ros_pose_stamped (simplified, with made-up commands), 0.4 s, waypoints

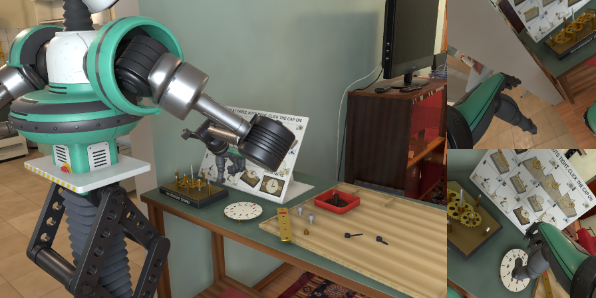R 407 -66 919, 1 -2 -100, 99 16 1, 27, tips 16 17 107, 16 76 107, 6 43 74, -10 40 66, -21 39 60. L 229 381 941, 0 1 -100, -100 0 0, 96, tips 15 12 123, 21 -106 124, 4 -106 125, -13 -107 122, -28 -104 102. Base. Camera -470 -890 1390, 69 66 -29, 68 -73 -5
right_pose: {position: {x: 0.4068, y: -0.0659, z: 0.9187}, orientation: {x: 0.647, y: 0.762, z: -0.005, w: 0.013}}
right_gripper: {position: 0.0274}
right_thumb: {thumb_x: 0.0159, thumb_y: 0.0173, thumb_z: 0.1067}
right_index: {index_x: 0.0161, index_y: 0.0764, index_z: 0.1072}
right_middle: {middle_x: 0.0065, middle_y: 0.0430, middle_z: 0.0736}
right_ring: {ring_x: -0.0097, ring_y: 0.0403, ring_z: 0.0662}
right_little: {little_x: -0.0214, little_y: 0.0391, little_z: 0.0598}
left_pose: {position: {x: 0.2288, y: 0.3815, z: 0.9415}, orientation: {x: -0.708, y: 0.706, z: 0.002, w: 0.002}}
left_gripper: {position: 0.0960}
left_thumb: {thumb_x: 0.0150, thumb_y: 0.0120, thumb_z: 0.1231}
left_index: {index_x: 0.0211, index_y: -0.1057, index_z: 0.1242}
left_middle: {middle_x: 0.0040, middle_y: -0.1062, middle_z: 0.1253}
left_ring: {ring_x: -0.0126, ring_y: -0.1069, ring_z: 0.1215}
left_little: {little_x: -0.0282, little_y: -0.1044, little_z: 0.1022}
base: {forward: 0.0000, left: 0.0000, turn_left: 0.000}

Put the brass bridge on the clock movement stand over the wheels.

right_pose: {position: {x: 0.4048, y: -0.1560, z: 0.8959}, orientation: {x: 0.798, y: 0.602, z: -0.008, w: 0.022}}
right_thumb: {thumb_x: 0.0150, thumb_y: 0.0173, thumb_z: 0.1067}
right_index: {index_x: 0.0161, index_y: 0.0757, index_z: 0.1072}
right_middle: {middle_x: 0.0065, middle_y: 0.0430, middle_z: 0.0737}
right_ring: {ring_x: -0.0097, ring_y: 0.0404, ring_z: 0.0662}
right_little: {little_x: -0.0213, little_y: 0.0391, little_z: 0.0591}
base: {forward: 0.0000, left: -0.0001, turn_left: 0.000}
